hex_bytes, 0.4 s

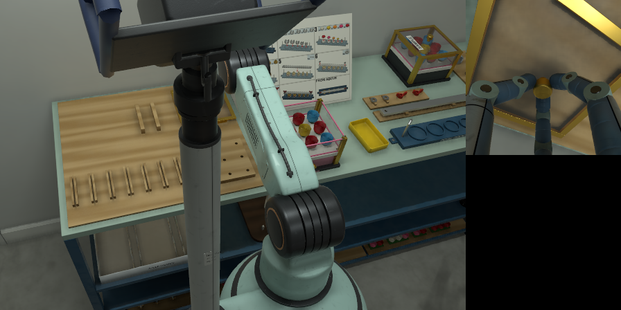R -33 992 1104, 0 100 1, -95 0 -30, 17, tips 0 -18 146, 15 8 147, -13 7 146. Base. Camera 1030, 5 75 66, 100 -7 0

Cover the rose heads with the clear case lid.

7FF8007DF800800800FED8008417E07BC7DA7CC8427DA7D4800800800
